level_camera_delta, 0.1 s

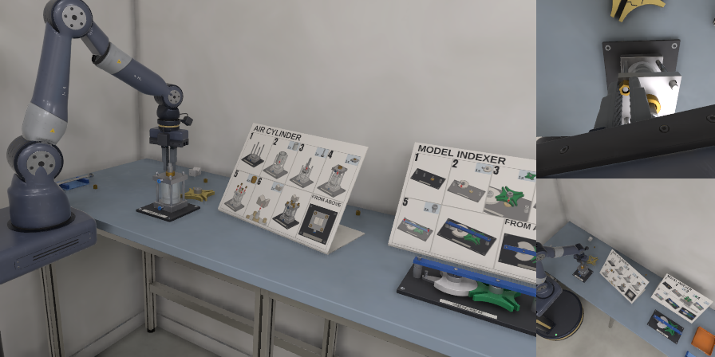R -292 395 1351, 0 100 0, 96 1 -28, 12. Base. Camera 523, 1 30 96, 100 -5 0

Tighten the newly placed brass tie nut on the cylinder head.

R500500500499541500510 B500500500
